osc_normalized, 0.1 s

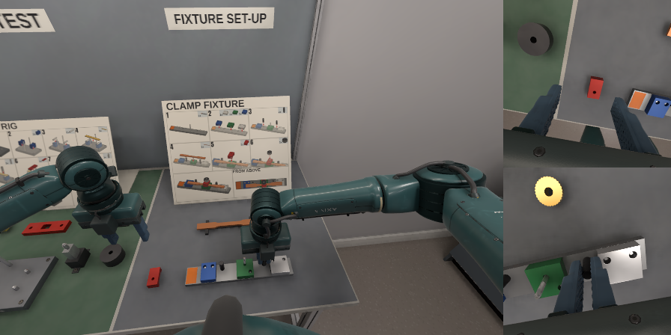R 382 -70 43, 0 -2 -100, -1 -100 2, 11. L 415 245 144, 0 0 -100, 0 -100 0, 60. Base. Head -6 40. Camera 114 -9 583, 76 -8 -64, -10 -99 0

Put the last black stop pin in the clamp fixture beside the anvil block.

[0.000, 0.001, -0.009, 0.000, 0.000, 0.000, 1.00, 0.000, 0.000, 0.000, 0.000, 0.000, 0.000, -0.08, 0.000, 0.000, 0.000, 0.000, 0.000]
